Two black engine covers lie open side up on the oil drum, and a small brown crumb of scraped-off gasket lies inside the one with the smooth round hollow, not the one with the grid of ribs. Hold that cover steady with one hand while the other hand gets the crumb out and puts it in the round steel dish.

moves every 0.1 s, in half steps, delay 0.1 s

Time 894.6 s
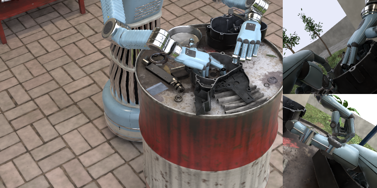C541 R540780592502599510599499486100t623538540i525655628m507655627r491558563l479558556e458760643 L572767592483595474526529592000t519423626i524406625m507431582r491437572l479439563e568753705

R500502503
R500504503499500501500m501499501
hold
R498504504499500501500m500500501
hold
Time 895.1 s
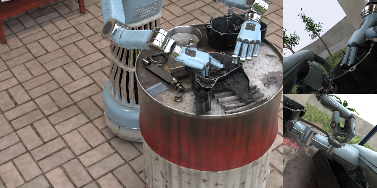C541 R540780592503600509599499485100t623538540i525655628m507655628r491558563l479558556e457761643 L571767592483595474526529592000t519423626i524406625m507431582r491437572l479439563e568753705

R500504503500498503500m499500500
Rm499500500
Rm498500500
R499504501m499500500
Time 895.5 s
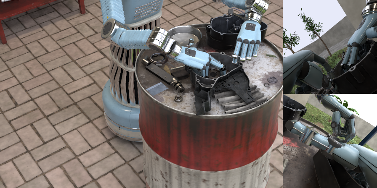C541 R540780592503600509599499486100t623538540i525655628m506655627r491558563l479558556e457761643 L571767592483595474526529592000t519423626i524406625m507431582r491437572l479439563e568753705

hold
hold
R499504501500500503500m501499500
R499504501497500503500m502498501
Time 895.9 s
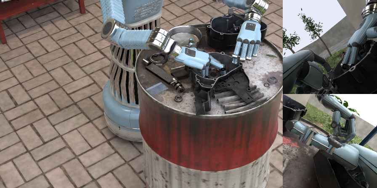C541 R540780592502600509599499486101t623538540i525655628m506656627r491558563l479558556e457761643 L572767592483595474526529592000t519423626i524406625m507431582r491437572l479439563e568753705

hold
R500504503497500503500m502497502
R500506503
Rm500497502
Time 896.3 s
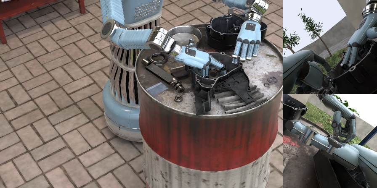C541 R540780592502600506599499486101t623538540i525655627m507655627r491558563l479558556e456762643 L571767592483595474526529592000t519423626i524406625m507431582r491437572l479439563e568753705

R500506503500498503500
Rm499497502
R500506503500500503500m498497502
Rm498497501
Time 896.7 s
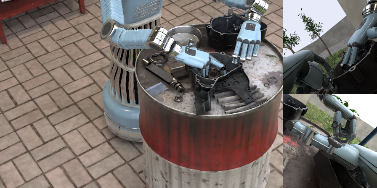C541 R540780592503600505599498486100t623538540i525655628m506655628r491558563l479558556e456762643 L571767592483595474526529592000t519423626i524406625m507431582r491437572l479439563e568753705

Rm498498501
Rm499499500
hold
Rm501500499
Rm502501500
R497508500500500500500
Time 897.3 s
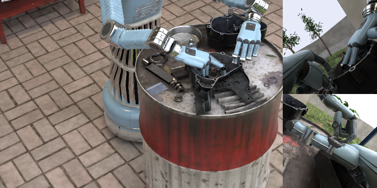C541 R540781592503600505599498486101t623538540i525656627m506655627r491558563l479558556e456762643 L571767592483595474526529592000t519423626i524406625m507431582r491437572l479439563e568753705

Ri499499500m502501501
R496508501500500497500
R497510503500500497500i499498500m500499502
R499510501500500497500m499498502
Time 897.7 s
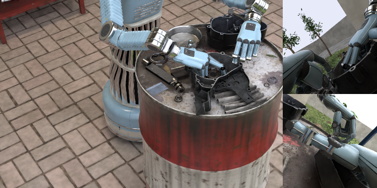C541 R540781592507600504599494486101t623538540i524655627m507657627r491558563l479558556e454764644 L571766592483595474526529592000t519423626i524406625m507431582r491437572l479439563e568753705

R497510500502500496500i500498501m498497502
R497512500502500496500i500500501m498496502
Ri501501500m497496501
R496510498501500499500m498496500l502499501
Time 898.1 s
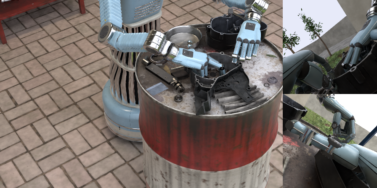C541 R540782593510599504599491486100t623538540i524654628m506655628r491558563l479559556e453766644 L571766593483595474526530592000t519423626i524406625m507431582r491437572l479439563e568753705

R496510498
R496510498501502501500m500498499l502498502
Rm502498500l502498502 L503500500
Rm503499500l501499501
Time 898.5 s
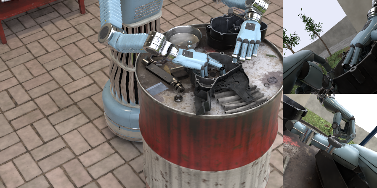C541 R540782593511599504599490486100t623538540i525655627m505654626r491558564l480558557e453767644 L571766593483595474526530592000t519423626i524406625m507431582r491437572l479439563e568753705

Ri499501500m504500501
Rm504501502l501500500
Rm503500503
Ri499501500m500499503
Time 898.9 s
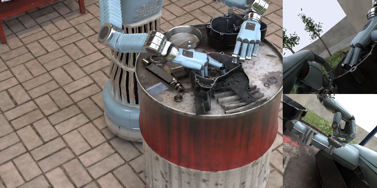C541 R540782592510599504599490486101t623538540i524655627m509656627r491558564l479558557e453767644 L571766593483595474526530592000t519423626i524406625m507431582r491437572l479439563e568753705

R496506498503500503500m497498503l502499500
R496504498504500507500i500501500m495497502
R497504500502500509500i501500500m493496502l502499499
R497502500502502509500i502500500m493494500l502499499
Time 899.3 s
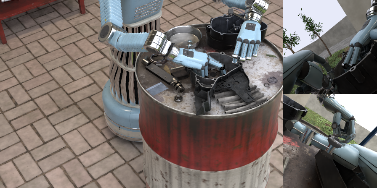C541 R540781593508600505599493487101t623538540i524656628m506657628r491558564l480558556e454765644 L572767592483595474526529592000t519423626i524406625m507431582r491437572l479439563e568753705

R497502497502502509500i503499499l501500500
R499502499502500509500i501500500m500495499
R500502500503500506500i499500500m506497499
Rm507498500 L499498501
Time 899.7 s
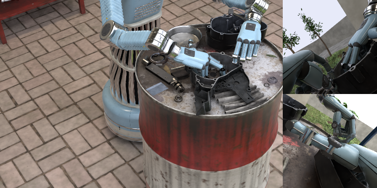C541 R540781592504600507599497486099t623538540i525656627m504653626r491558563l479558556e456763643 L572767592483595474526529592000t519423626i524406625m507431582r491437572l479439563e568753705

R499504501m507501501
Ri499499500m507502502
Rm505501502
Rm501501502
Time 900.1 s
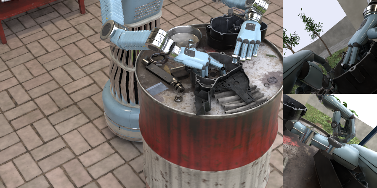C541 R540781592504600507599497486101t623538540i525655627m511656627r491558563l479558556e455763643 L571767592483595474526529592000t519423626i524406625m507431582r491437572l479439563e568754705

Rm499499500l501500500
R500502503
hold
R500500500
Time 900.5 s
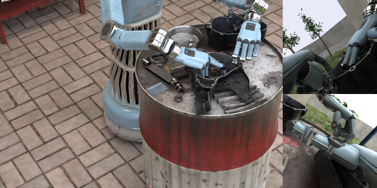C541 R540781592504600507599497486100t623538540i524655627m510655627r491558563l479558556e456763643 L571767592483595474526529592000t519423626i524406625m507431582r491437572l479439563e568754705

R500498500m500500501
R500496500
hold
R500494503
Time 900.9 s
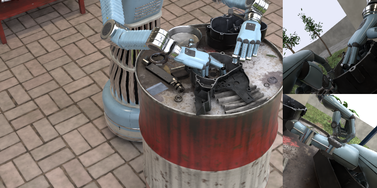C541 R540780592503600507599498486100t623538540i524655627m510655628r491558563l479558556e456762643 L571767592483595474526529592000t519423626i524406625m507431582r491437572l479439563e568754705

R500494503
R500492500m500500499
R500494500
hold
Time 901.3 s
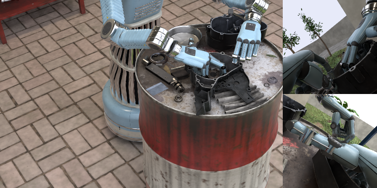C541 R540779592503600507599498486100t623538540i524655627m510655627r491558563l479558556e456761643 L571767592483595474526529592000t519423626i524406625m507431582r491437572l479439563e568754705

hold
L501500501
hold
R500494500
R503476500503504503500
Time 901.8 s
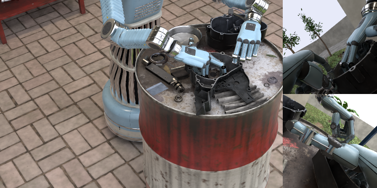C541 R540779592503600507599498486100t623538540i524655627m510655627r491558563l479558556e456761643 L572767592483595474526529592000t519423626i524406625m507431582r491437572l479439563e568754705

R504456502508508506500
R506454503507514507500
R505462506502520509500 L500498500
R507468507500522508500
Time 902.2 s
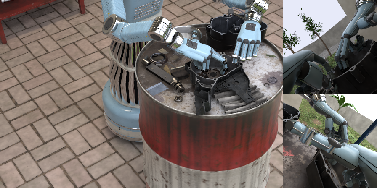C541 R541770593499599511597504476100t623538540i524655627m510655627r491558563l479558556e458755642 L572767592483595474526529592000t519423626i524406625m507431582r491437572l479439563e568753705

R507468510500520508500 L499498501
R505468509500520508500
R507470507500522508500
R505476506501522507500
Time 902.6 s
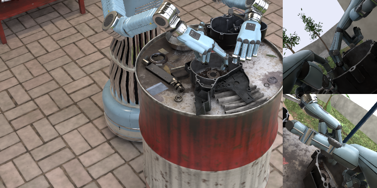C541 R542764594494599512591510460100t623538540i524655627m510655627r491558563l479558556e459751642 L571767592483595474526529592000t519423626i524406625m507431582r491437572l479439563e568754705

R506482503504520507500e507476499
R504484502504520507500
R505484503502520509500
R507484505501520507500
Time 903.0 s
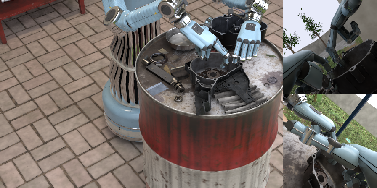C541 R543760595490598516583517446100t623538540i524655627m510655627r491558563l479558556e462746642 L571767592483595475526529592000t519423626i524406625m507431582r491437572l479439563e568754705

R506486503503522506500
R504486502504522507500
R507486502502520509500
R507484502502520509500 L501500501
